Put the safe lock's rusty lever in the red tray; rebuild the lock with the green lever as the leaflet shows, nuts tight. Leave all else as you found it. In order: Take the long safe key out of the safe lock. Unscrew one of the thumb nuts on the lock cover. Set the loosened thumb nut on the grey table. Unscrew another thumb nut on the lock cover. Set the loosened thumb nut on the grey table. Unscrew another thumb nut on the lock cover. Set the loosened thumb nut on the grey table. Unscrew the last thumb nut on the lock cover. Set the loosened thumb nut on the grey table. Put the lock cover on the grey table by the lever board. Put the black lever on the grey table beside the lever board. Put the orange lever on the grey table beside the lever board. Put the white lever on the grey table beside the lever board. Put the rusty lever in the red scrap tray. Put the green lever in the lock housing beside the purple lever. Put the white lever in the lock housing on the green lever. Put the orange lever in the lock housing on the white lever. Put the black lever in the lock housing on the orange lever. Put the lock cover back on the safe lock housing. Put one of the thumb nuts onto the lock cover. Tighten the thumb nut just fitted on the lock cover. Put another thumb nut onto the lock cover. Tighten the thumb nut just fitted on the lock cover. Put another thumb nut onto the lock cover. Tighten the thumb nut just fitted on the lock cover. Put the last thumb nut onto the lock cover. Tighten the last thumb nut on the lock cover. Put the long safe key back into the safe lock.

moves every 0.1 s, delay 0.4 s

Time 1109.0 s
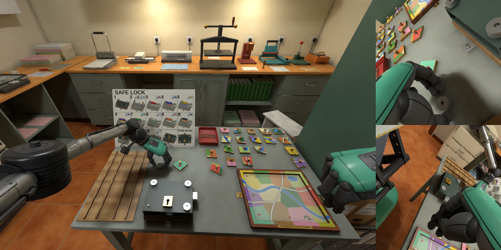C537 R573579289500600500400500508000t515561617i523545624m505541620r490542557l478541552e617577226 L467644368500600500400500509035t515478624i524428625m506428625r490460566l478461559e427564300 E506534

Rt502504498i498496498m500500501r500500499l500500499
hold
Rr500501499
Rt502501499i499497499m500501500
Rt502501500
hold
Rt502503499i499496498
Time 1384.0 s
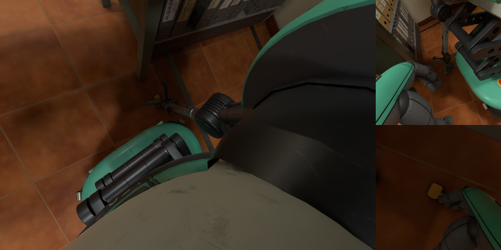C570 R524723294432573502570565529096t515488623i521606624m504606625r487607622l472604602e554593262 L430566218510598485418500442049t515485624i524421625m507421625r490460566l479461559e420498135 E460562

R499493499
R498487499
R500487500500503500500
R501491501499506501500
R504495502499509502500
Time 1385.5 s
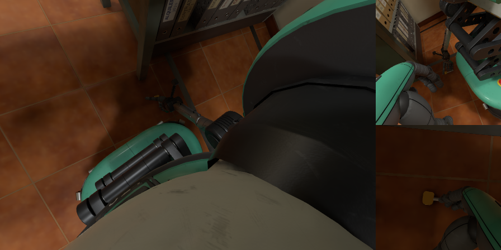C570 R528717297432570523572570499096t515488623i521606624m504606625r487607622l472604602e561592250 L430566218510598485418499442049t515485624i524421625m507421625r490460566l479461559e420499135 E460562

R506497504498514502500
R507497503497514502500e501500498
R506497503498515502500e501499498
R506497503498515502500e502500498
R506498503498514502500e502500499
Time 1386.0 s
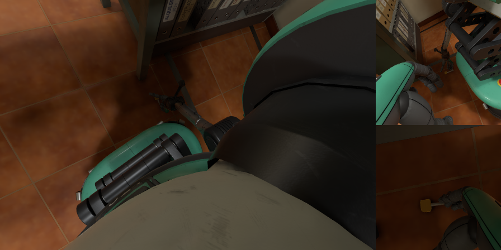C570 R532715300438569538566572478096t515488623i521606624m504606625r487607622l472604602e559592247 L430566218510598485418499442049t515485624i524421625m507421625r490460566l479461559e420499135 E460562

R507498504498514502500
R506497505498514503500
R506497504498514502500e501500499
R506497504498513502500
R504498503499510502500
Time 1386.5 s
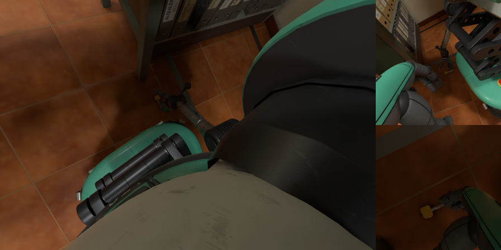C570 R536714302447568550555573459096t515488623i521606624m504606625r487607622l472604602e560591246 L430566218510598485418499442049t515485624i524421625m507421625r490460566l479461559e420499135 E460562

R503499502499507501500
Re503500501
hold
R500499499500500500500
R500499499
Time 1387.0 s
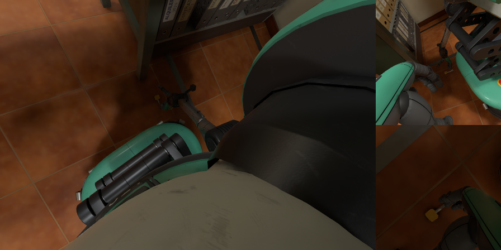C570 R539713305456568559541573445096t515488623i521606624m504606625r487607622l472604602e560591245 L430566218510598485418499442049t515485624i524421625m507421625r490460566l479461559e420499135 E460562

hold
hold
Rt511509503i502508497m500504500r500501500
Rt541534500i505517492m500517497r499508497l499502499
Rt556566483i510531480m501533488r495523490l493508494
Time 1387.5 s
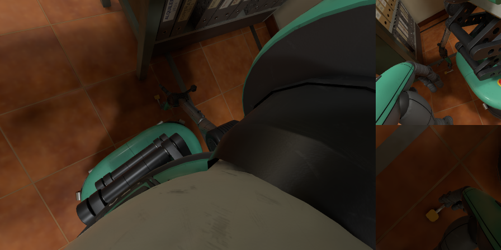C570 R540713305458569559540573444096t515488623i521606624m504606625r487607622l472604602e561591245 L430566218510598485418499442049t515485624i524421625m507421625r490460566l479461559e420498135 E460562

Rt541581466i511532473m502540478r492533479l487513489
Rt514565466m502532476r492528479l483516483
Rt496536478m501517484r494518482l487512487
Rt494514492i501504494l492506491
Rt496506497r499503496l496505493
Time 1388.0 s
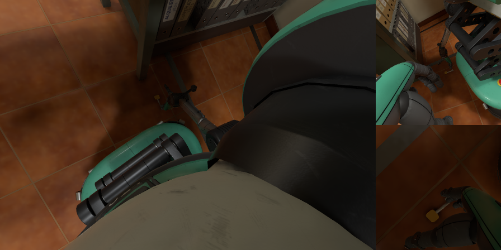C570 R540713305458569559540573444081t567535617i528630611m504633618r484624615l468608600e561591245 L430566218510598485418499442049t515485624i524421625m507421625r490460566l479461559e420498135 E460562

hold
Rt499502499
Re506499504
Rt500500499
hold
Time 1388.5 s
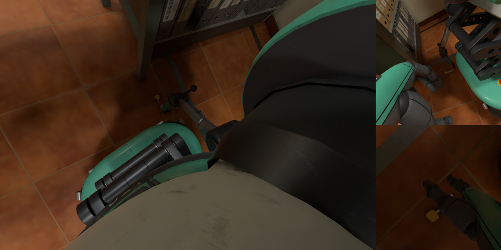C570 R540713305458569559540573444050t570586588i534644596m506657598r477648594l452622585e561591245 L430566218510598485418499442049t515485624i524421625m507421625r490460566l479461559e420498135 E460562

hold
hold
B502501499
B509504497
B519508495
